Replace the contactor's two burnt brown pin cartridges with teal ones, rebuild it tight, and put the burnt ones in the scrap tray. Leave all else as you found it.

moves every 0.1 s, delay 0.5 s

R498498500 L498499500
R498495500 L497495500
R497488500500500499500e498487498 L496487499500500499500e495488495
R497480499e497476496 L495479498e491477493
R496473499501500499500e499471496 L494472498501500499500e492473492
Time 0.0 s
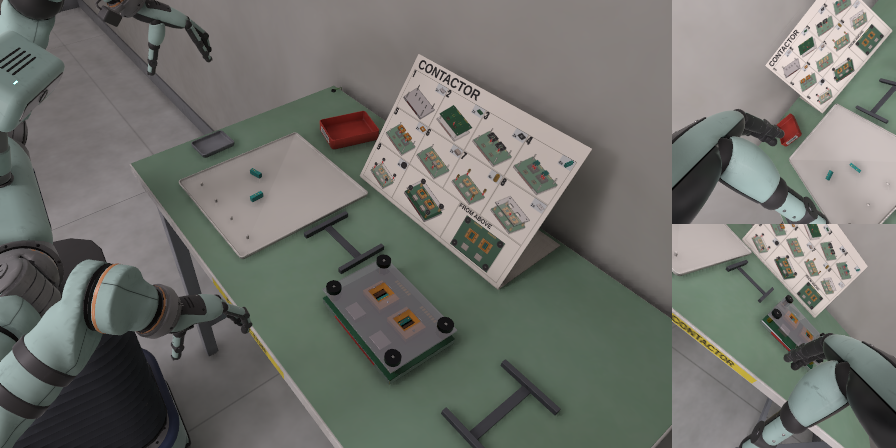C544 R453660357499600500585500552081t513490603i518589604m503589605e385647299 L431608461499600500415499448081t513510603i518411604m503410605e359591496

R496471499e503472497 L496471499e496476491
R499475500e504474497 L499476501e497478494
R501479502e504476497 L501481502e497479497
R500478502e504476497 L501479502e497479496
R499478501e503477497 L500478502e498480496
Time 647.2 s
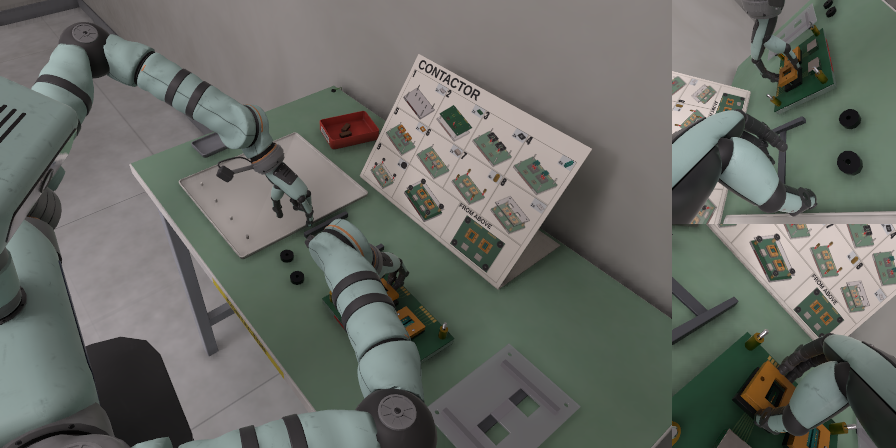C544 R518685399500600500582500557038t513513605i518564605m504564605e513634312 L477676436500600500408500540033t513492605i513429606m505463562e391602462

R499499498502499501500
R500500498502499501500
hold
R499500499
R499500499
R499501499
R499498499
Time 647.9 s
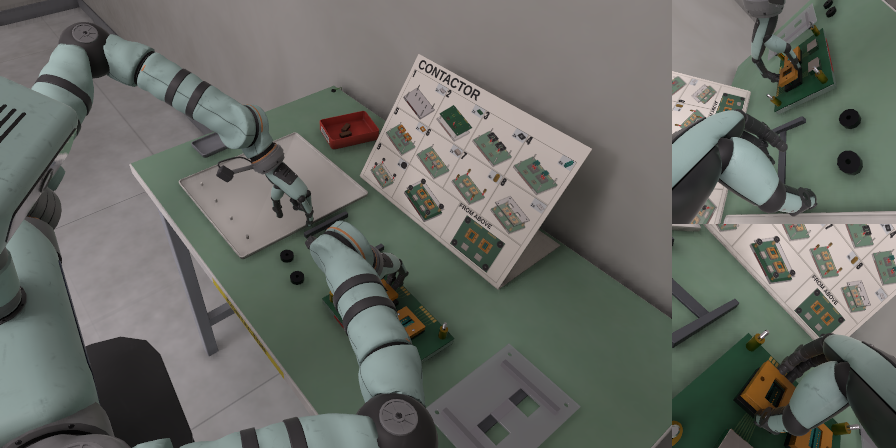C544 R518685399498600503582500558038t513513605i518564605m504564605e513635310 L477676436500600500408500540033t513492605i513429606m505463562e391602462

hold
hold
hold
hold
hold
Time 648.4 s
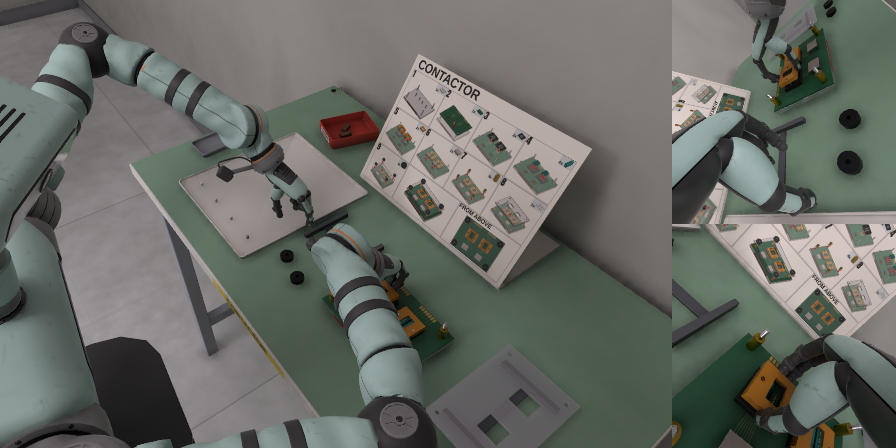C544 R518685399498600503582500558038t513513605i518564605m504564605e513635310 L477676436500600501408500540033t513492605i513429606m505463562e391602462

R499499498
hold
hold
R500500499
hold
hold
R500499499
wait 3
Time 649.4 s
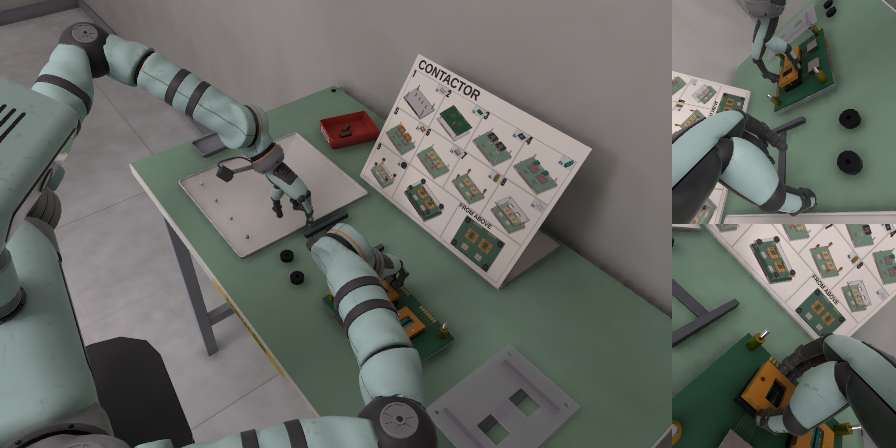C544 R518685399498600503582500558038t512513605i518564605m504564605e513635310 L477676436500600500408500540033t513492605i513429606m505463562e391602462

hold
R499499499
R499500499
hold
hold
hold
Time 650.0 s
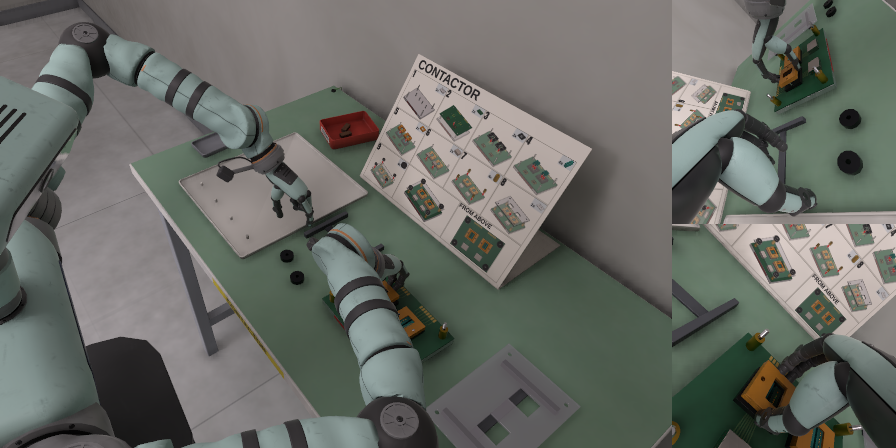C544 R518685399498600503582500558038t512513605i518564605m504564605e513636310 L477676436500600500408500540033t513492605i513429606m505463562e391602462

R499500499
hold
R499499499
hold
hold
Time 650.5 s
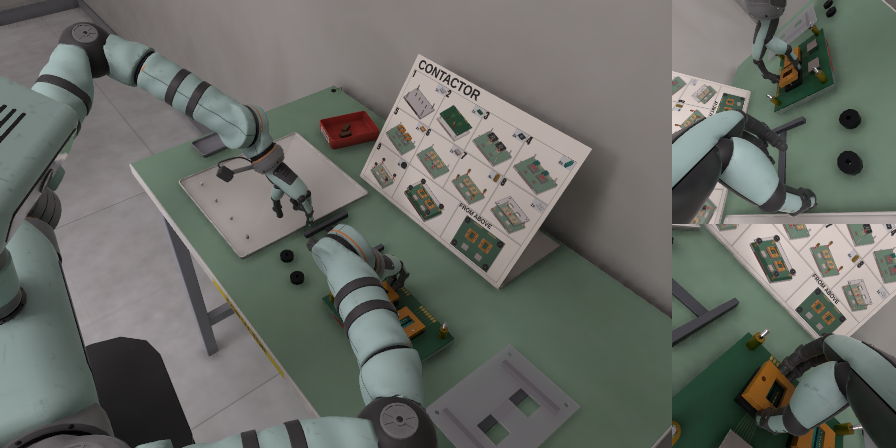C544 R518686399498600503582500558038t512513605i518564605m504564605e513636310 L477676436500600501408500540033t513492605i513429606m505463562e391602462

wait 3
R498498499499500499500
R498498499498500498500
R498498499497500498500
R498498500497500498500
R498498500498500498500
R499499499498500499500
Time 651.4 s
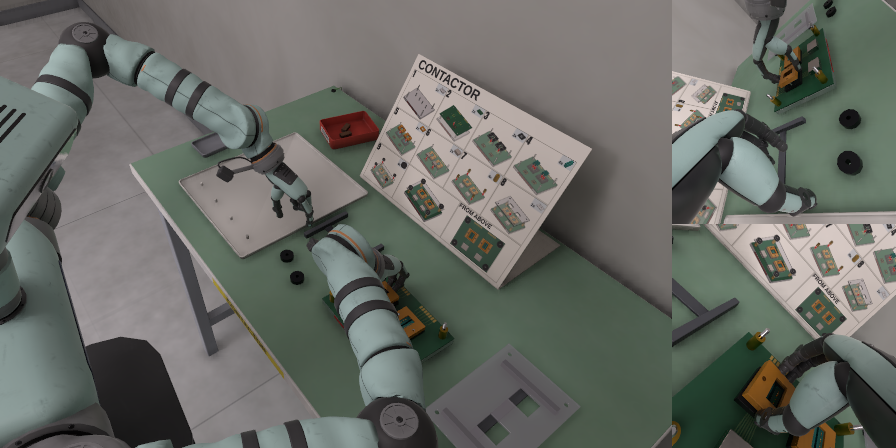C544 R518686399499600503582500558038t512513605i518564605m504564605e513636310 L477676436500600501408500540033t513492605i513429606m505463562e391602462

R499500499
R499501499
hold
R499501499t504529492i500482496m499491498
R499502499
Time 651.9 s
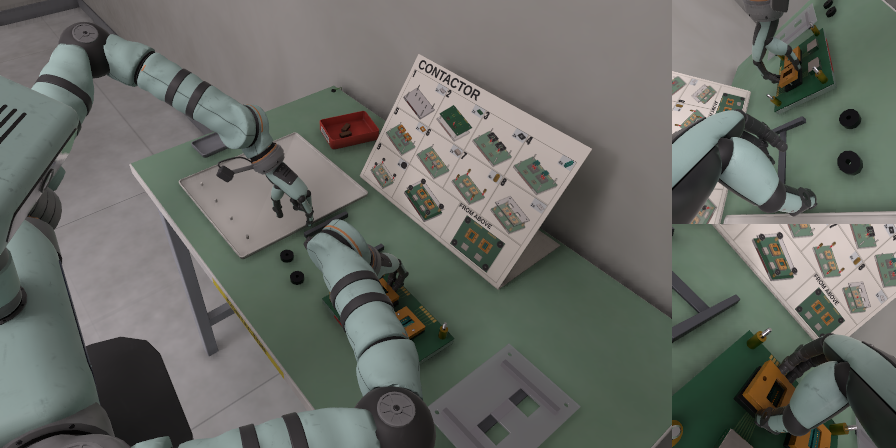C544 R518685399502600498582499558038t512514605i518564605m504565605e512635312 L477676436500600501408500540033t513492605i513429606m505463562e391602462

R499498499
R499496499
hold
hold
hold
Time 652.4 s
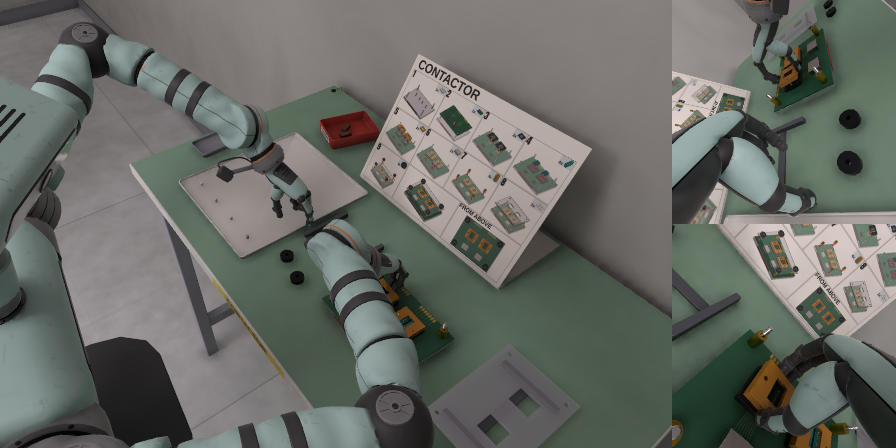C544 R518686399502600497582500558038t513514605i518564605m503565606e512635313 L477676436500600501408500540033t513492605i513429606m505463562e391602462

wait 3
R499498499501500500500
R499498499502500501500
R500498498502501501500
R500498498502500501500
R499499499502500501500
R499500499
R499500498
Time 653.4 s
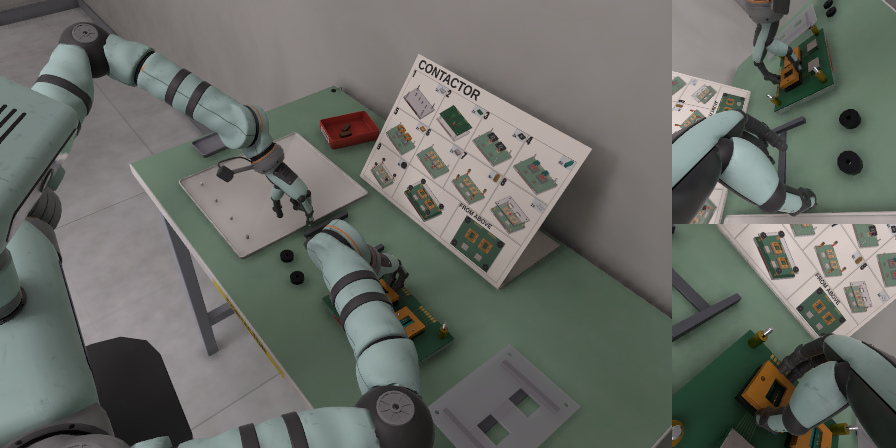C544 R518686399502600498582500558038t513514605i518564605m503565606e512635313 L477676436500600500408500540033t513492605i513429606m505463562e391602462

R499500499
R499501499t502528492m501490498
R499501499
R499500499
R499500499
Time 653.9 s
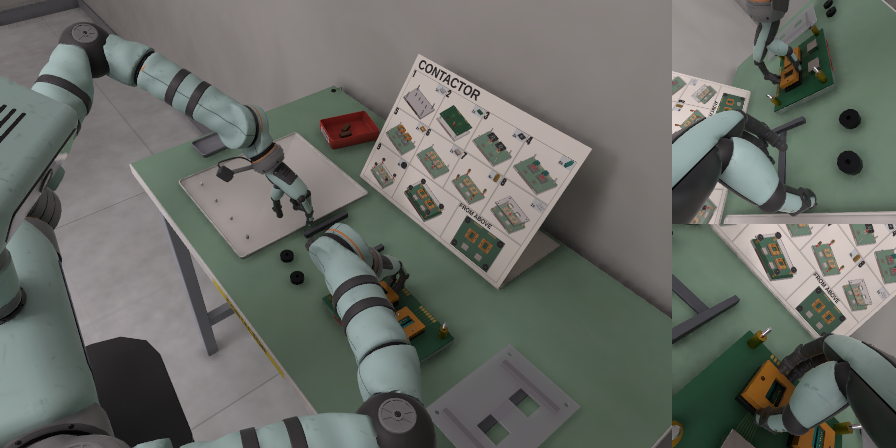C544 R518686399500600501582499557038t513514605i518564605m503565606e513636311 L477676436500600501408500540033t513492605i513429606m505463562e391602462

R499501499
hold
hold
hold
R499500499
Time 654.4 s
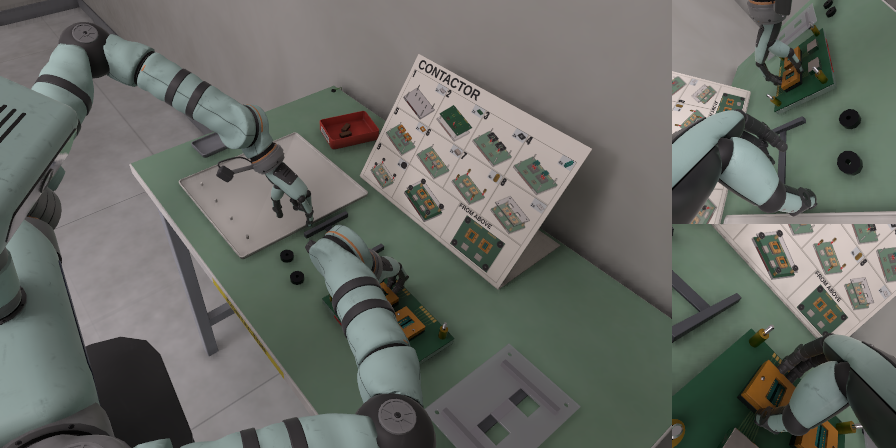C544 R518687399500600501582499557038t513514605i519564605m504565606e513636311 L477676436500600501408500540033t513492605i513429606m505463562e391602462

R499501499
R499502499
R500503499
hold
R499503499
R499504499
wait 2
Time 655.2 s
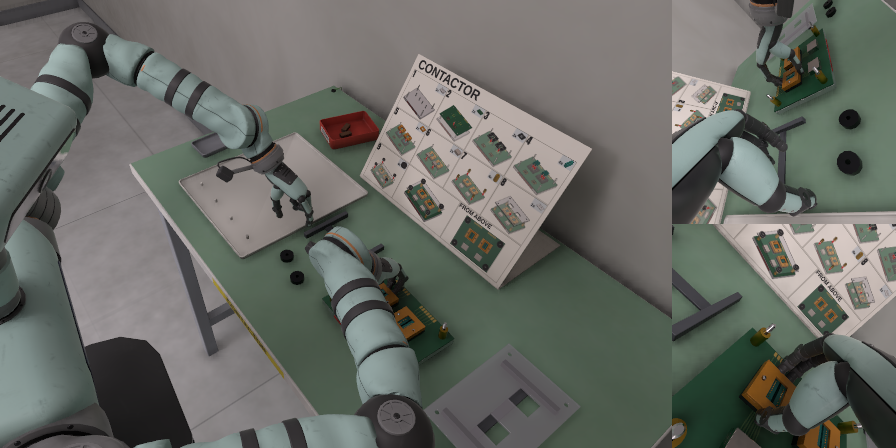C544 R518688399500600501582499557038t513514605i519564605m504565606e512637311 L477676436500600501408500540033t513492605i513429606m505463562e391602462

hold
R500502499
R500500499
R500499499
R500499499
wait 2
Rt501515498i499491499m500495499
Rt500499500i500499500m500499500
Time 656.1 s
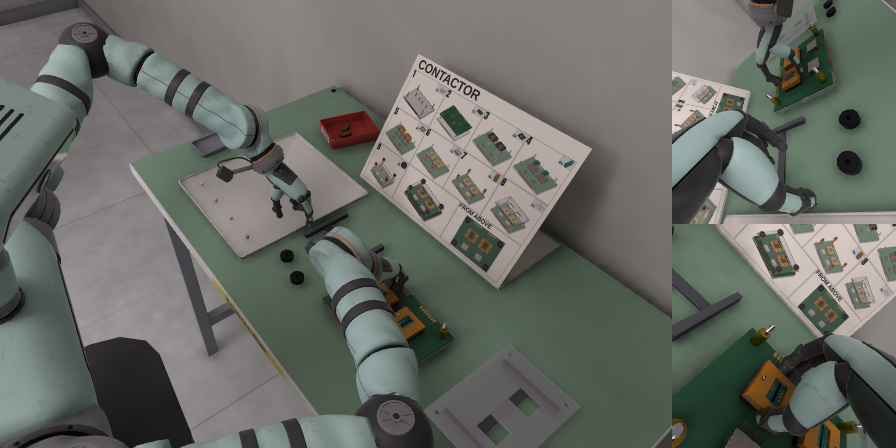C544 R518688399500600501582499557038t513514605i519564605m504565606e512637311 L477676436500600501408500540033t513492605i513429606m505463562e391603462

Ri500501500m500501500
Rt500499500i500502500m500502500
Rt500499500i500502500m500503500
Rt500498500i500503500m500503500
Rt500493500i500508500m500507500
Rt500494500i500506500m500505500
Rt500497500i499503500
Rm500501499
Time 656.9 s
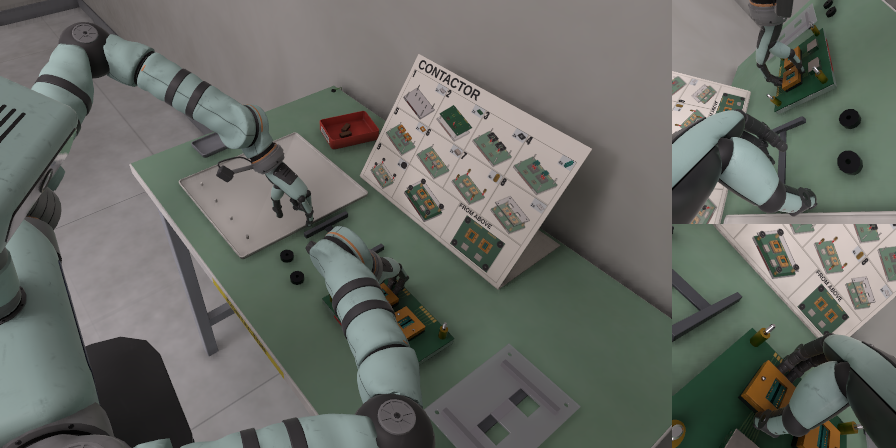C544 R518688399500600501582499557042t513511605i518566605m504566606e512637311 L477676436500600500408500540033t513492605i513429606m505463562e391603462

Rm500500499
hold
R499494498
R499486498
R500478498
R501472497
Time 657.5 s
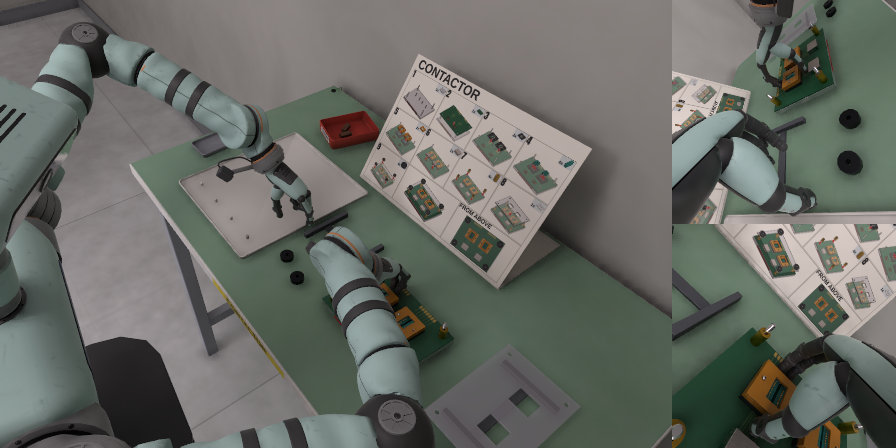C544 R518688399500600501582499557055t513506605i518573605m503573605e512637311 L477676436500600500408500540033t513492605i513429606m505463562e391602462

R506476490
R515486481500499500500
R521495473
R523499469
R524500469500499500500
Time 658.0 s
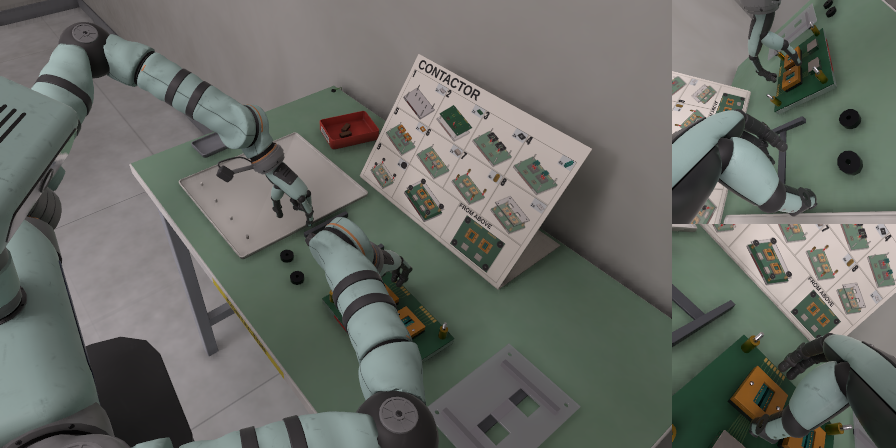C544 R518681398500600501582499557054t513506605i517573605m503573605e513634311 L477676436500600500408500540033t513492605i513429606m505463562e391602462

R523499469
R523498469499499500500
R524498469
R524498469
R524498470500499500500
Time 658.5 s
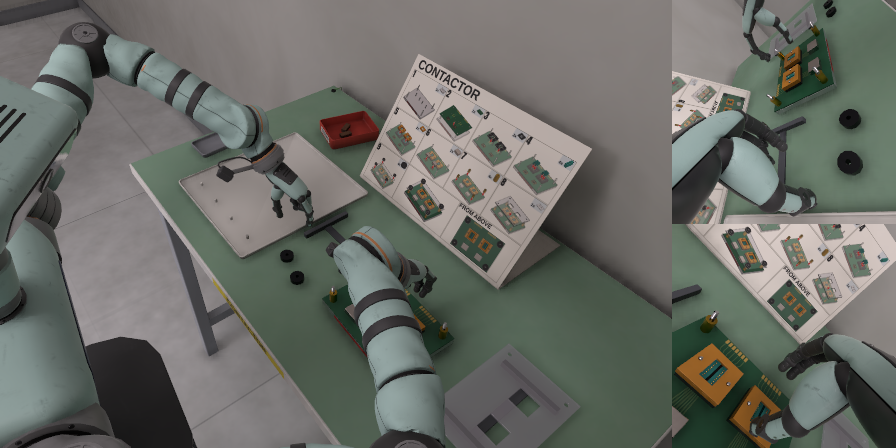C544 R530677385500600501581499559054t513506605i517573605m503573605e515631295 L478676436500600500408500540033t513492605i513429606m505463562e391603462

R524499471
R524499471499499500500
R524500471
R524504471
R525506472
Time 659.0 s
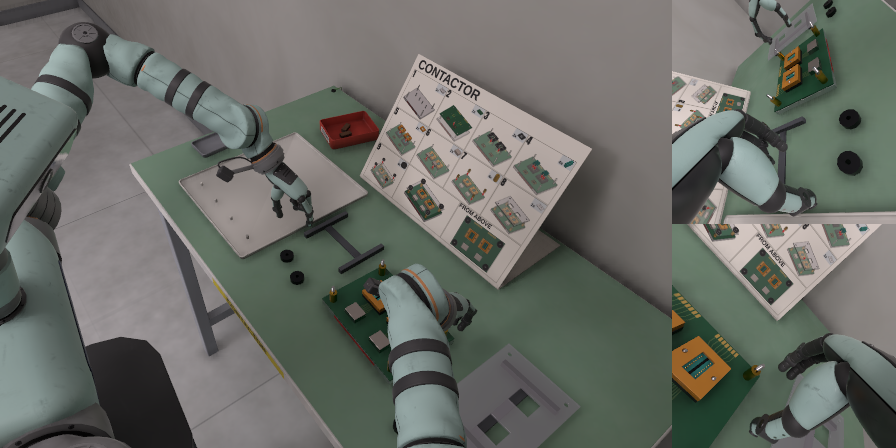C544 R542676369500600501580500560054t513506605i517573605m503573605e515631282 L477676436500600500408500540033t513492605i513429606m505463562e391603462

R526507473
R521510477
R513515485e499505497
R506515492
R501513497
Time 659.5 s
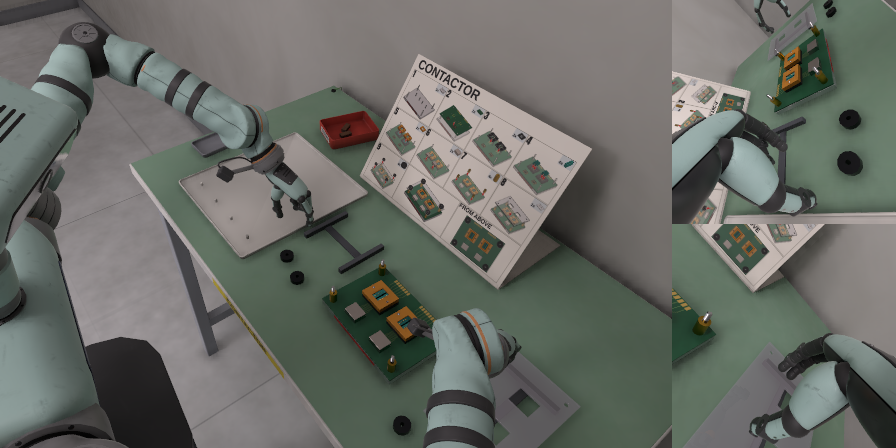C544 R556678353500600500579500561054t513506605i517573605m503573605e512631270 L477676436500600501408500540033t513492605i513429606m505463562e391603462

R499508499
hold
R498499500
hold
hold
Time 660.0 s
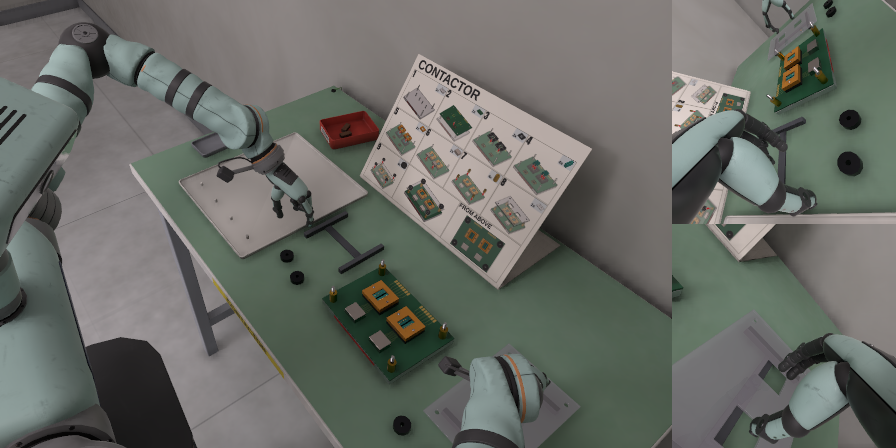C544 R565686345500600500579500561054t513506605i517573605m503573605e511633266 L478676436500600501408500540033t513492605i513429606m505463562e391603462

hold
R499498500
R499498501
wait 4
R499499500
R499500500
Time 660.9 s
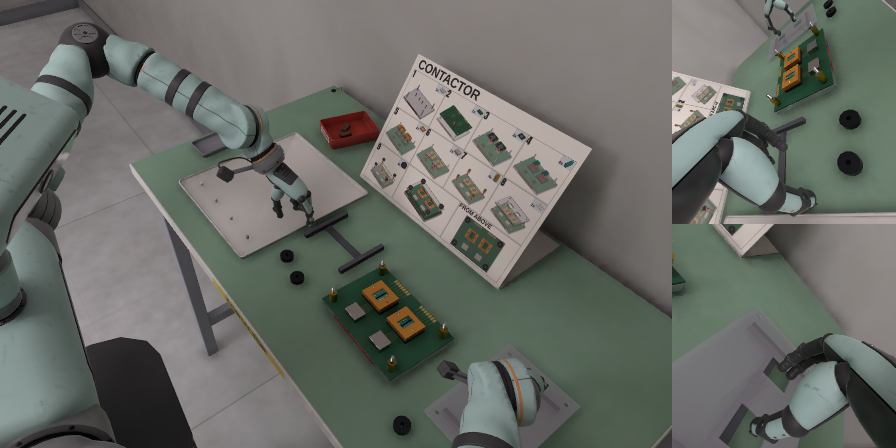C544 R565687345500600500579500561054t513506605i517573605m503573605e511634266 L478676436500600501408500540033t513492605i513429606m505463562e391603462

R498502500
R498503500
R499503500
R499503499
R499503499
R499502499
R499502500
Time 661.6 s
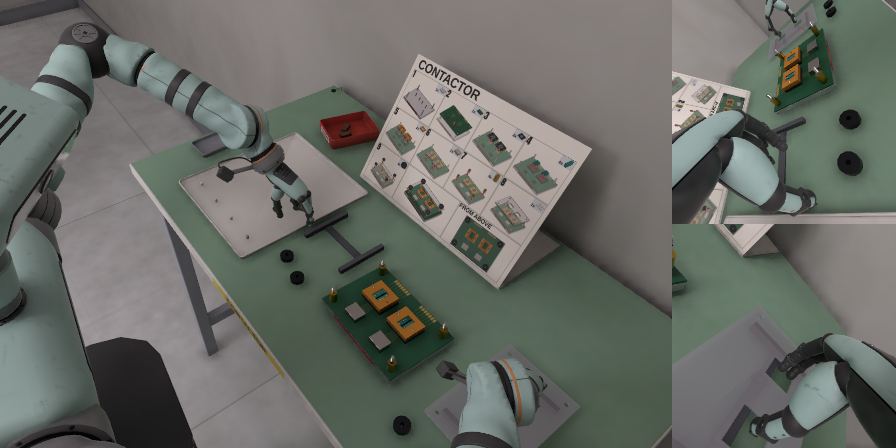C544 R564689345500600500579500561054t513506605i517573605m503573605e511634266 L478676436500600501408500540033t513492605i513429606m505463562e391603462

R499501500
R499500500
hold
hold
hold
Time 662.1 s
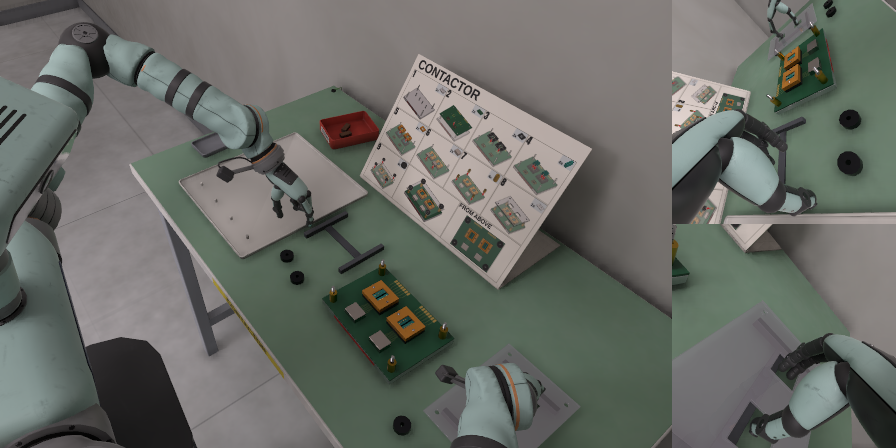C544 R564691345500600500579500561054t513506605i517573605m503573605e511636266 L478676436500600501408500540033t513492605i513429606m505463562e391603462

Rt500504500i500496500m500495500
hold
Rt500504500i500496500m500495500
Rt500504500i500495500m500495500
Rt500504500i500495500m500495500
Rt500504500i500495500m500495500
Rt500504500i500495500m500495500
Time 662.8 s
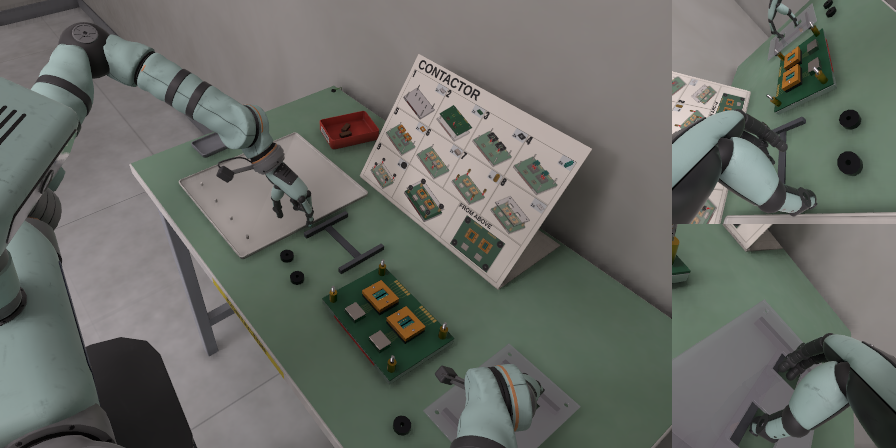C544 R565692345500600500579500561049t513508605i517570605m504569605e511636266 L478676436500600501408500540033t513492605i513429606m505463562e391603462

Rt500504500i500495500m500498500
Rt500501500i500499500m500499500
Rt501515497i500491498m500496499
Rt502529492i500483495m500491497
Rt503537486i500476492m500487496
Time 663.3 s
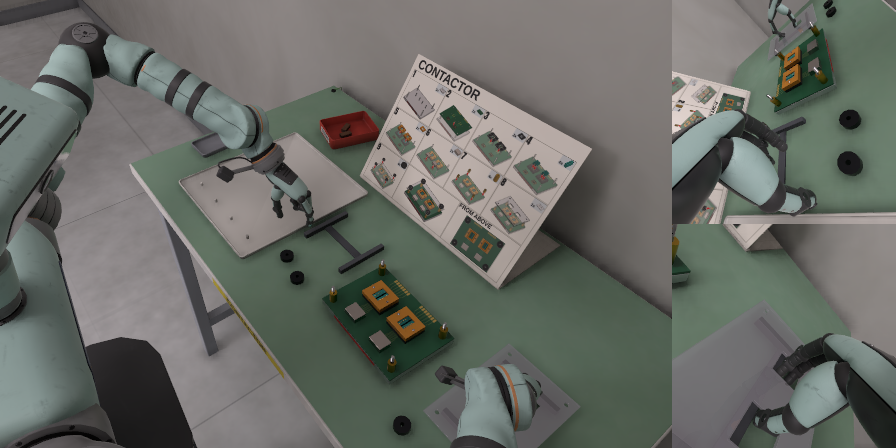C544 R565692345500600500579500561039t513512605i517564606m504563605e511636266 L478676436500600501408500540033t513492605i513429606m505463562e391603462

hold
Rt504537486i499475491m500485495
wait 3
R498494500
R498489500
R498483499
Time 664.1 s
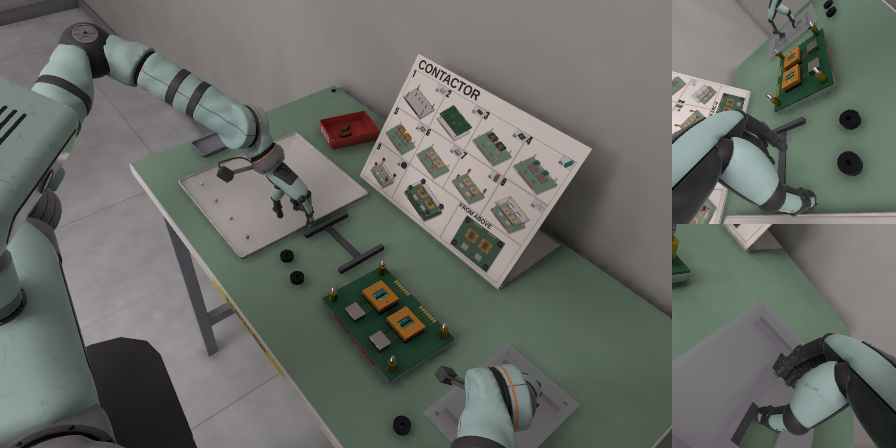C544 R565692345500600500579500561034t513515604i520561605m503562605e511636266 L478676436500600501408500540033t513492605i513429606m505463562e391603462

R499478499
R499475499
R498474500
R498476501500499500500
R497479503500497500500
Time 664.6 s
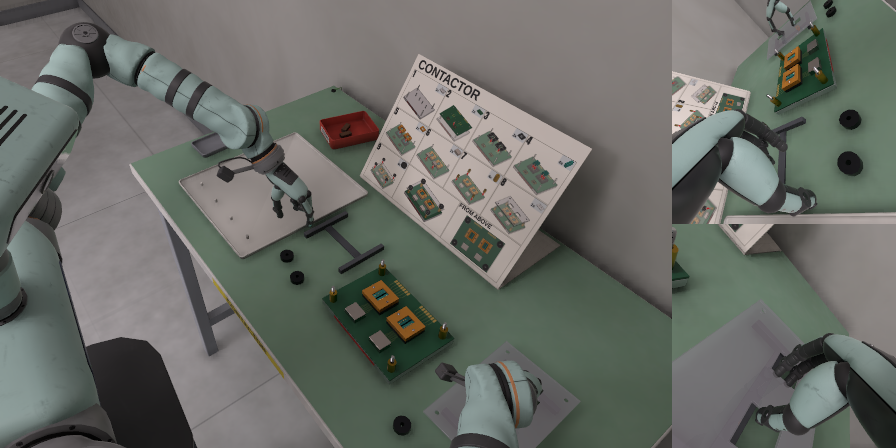C544 R564689345500600500579500561034t513515605i520561605m503562605e511635266 L478676436500600501408499540033t513492605i513429606m505463562e391603462

R494485506500494500500
R490491509500491500500
R488495511500489500500
R488497511500488500500t506537485i497475491m501486495
R488498511500488500500
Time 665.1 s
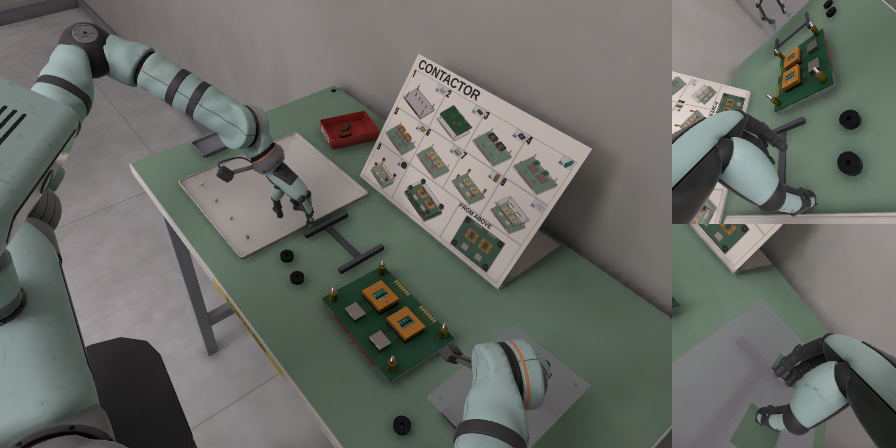C544 R564677346500600500579500562034t513515605i520561605m503562605e511630265 L478676436500600501408500540033t513492605i513429606m505463562e391603462

R488497510500488500500
R488497510500488501500
R488497511501488501500
R488498511501488500500
R488498511500488500500
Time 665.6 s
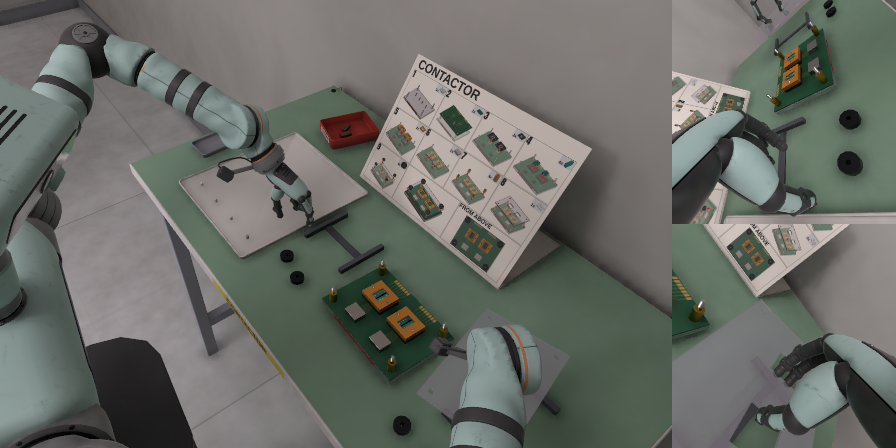C544 R558674352500600499564500577034t514515605i519561605m504561605e511630267 L478676436500600501408499540033t513492605i513429606m505463562e391603462

R488497511500488500500
R489496511500488500500t502537485
R489497511500488500500
R488498511500488500500
R488498511500488500500
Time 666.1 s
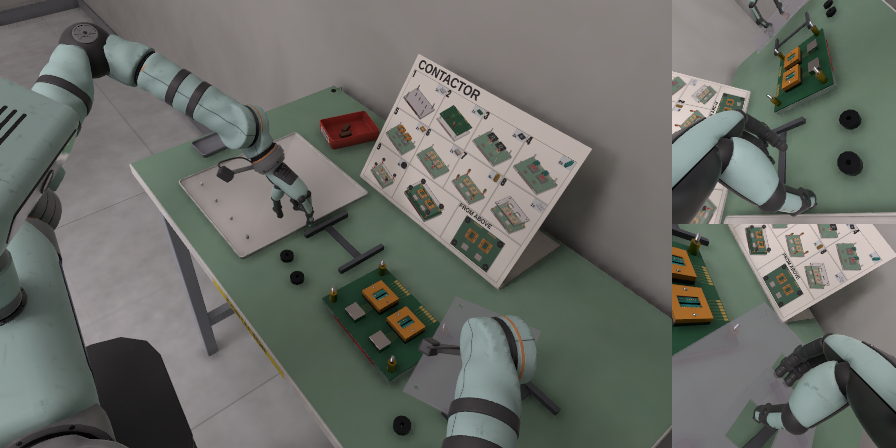C544 R553674357500600500546500589033t515515605i519561605m504561605e512631269 L478676436500600501408500540033t513492605i513429606m505463562e391603462

R488497511500488500500
R489497511500488500500
R489498511500488500500
R488498511500488500500
R487498512501488500500
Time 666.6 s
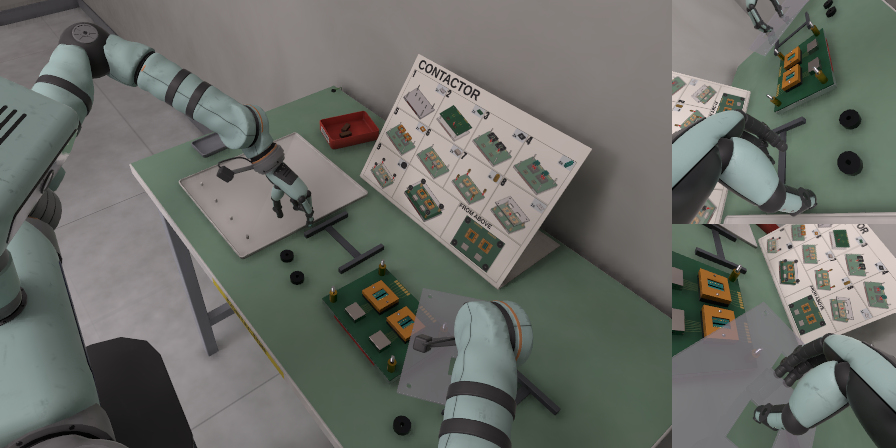C544 R546673364500600499522501598033t515515604i519561605m504561605e513633274 L478676436500600501408500540033t513492605i513429606m505463562e391603462

R487498513500488500500
R486498513500488501500t501537486m501487496
R486498513500488500500
R486499513500488500500
R486499513500488500500e501500518
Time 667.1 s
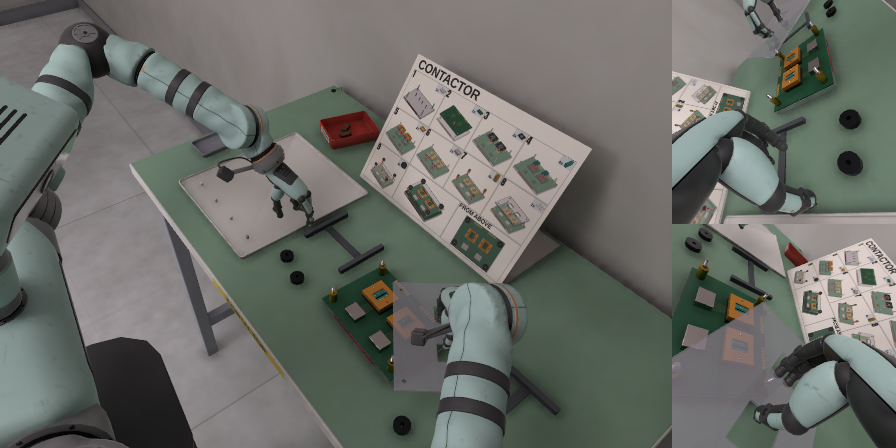C544 R541673370500600499501501600034t515515604i519561605m504561605e514635279 L478676436500600501408500540033t513492605i513429606m505463562e391603462

R486498512500488500500
R487498512500488500500
R488498512500488500500
R487498513500488500500t505537485
R486499513500488500500
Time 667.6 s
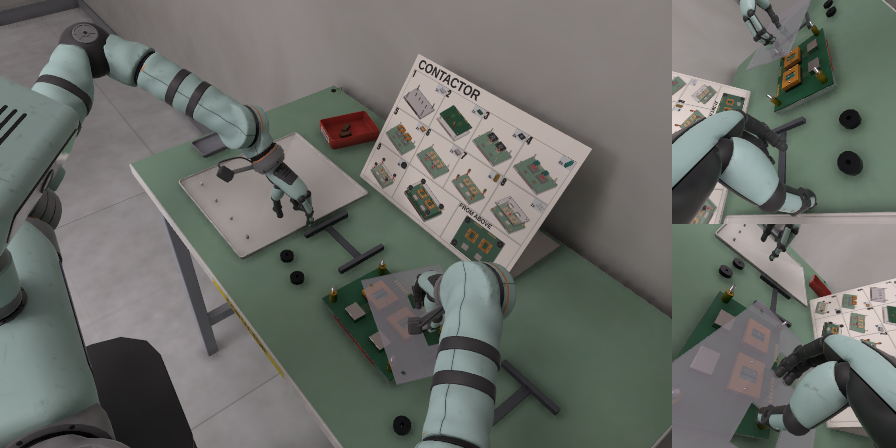C544 R534673378500600499477501597034t512515604i519561605m505562605e515637288 L478676436500600501408500540033t513492605i513429606m505463562e391603462

R487500512500489500500
R488501511500490500500
R491504508501493500500
R494507505501496499500
R497508502t506537485m499486495
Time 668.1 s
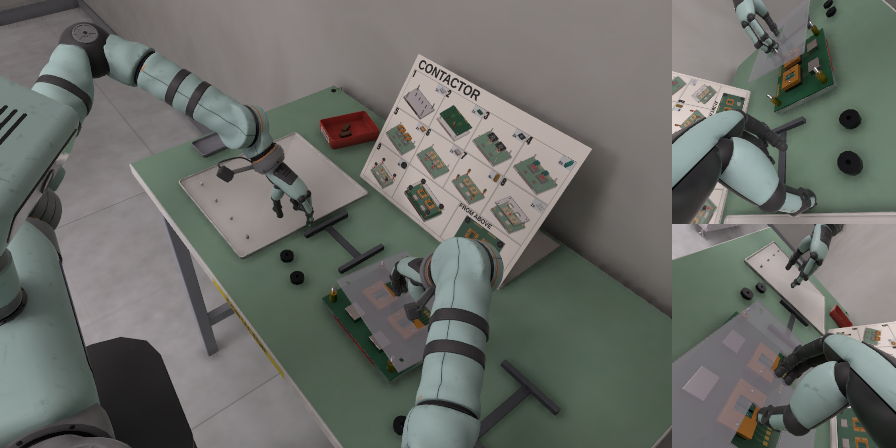C544 R527673386500600499455501589034t512515604i519561605m505562605e515638297 L478676436500600501408500540033t513492605i513429606m505463562e391603462

R498506500
R499502500
hold
hold
hold
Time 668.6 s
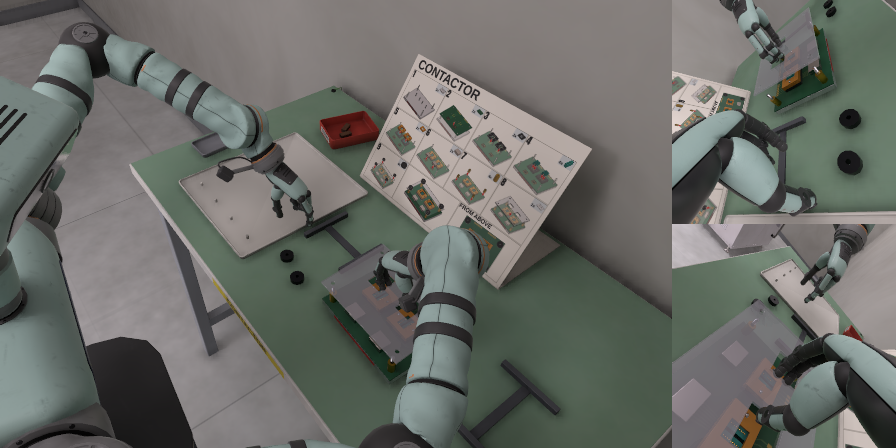C544 R522677391501600500443501582034t512515604i519561605m505562605e514640304 L477676436500600501408500540033t513492605i513429606m505463562e391603462

hold
R499498498
hold
R499498498
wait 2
R500498499499500501500
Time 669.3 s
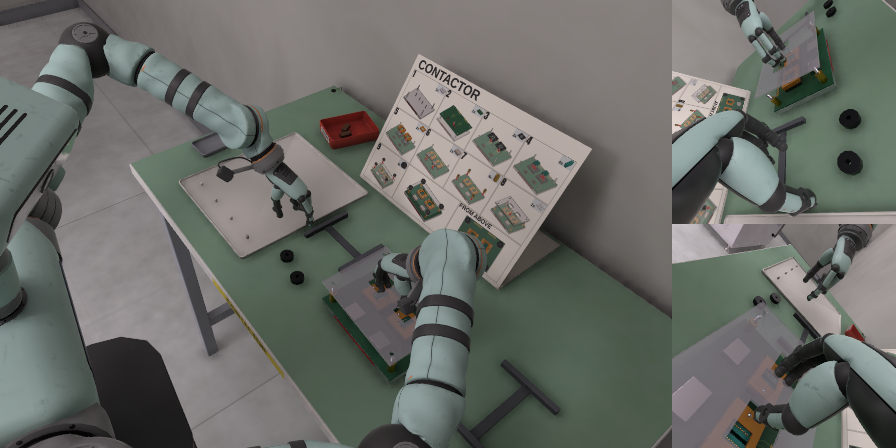C544 R522678391501600500443501582034t515515604i519561605m504561605e513641305 L477676436500600501408500540033t513492605i513429606m505463562e391603462

R500499499499499501500
R499500499499499501500
R499501499499499502500
R499501500
R499500500499500502500
R500500500499499502500
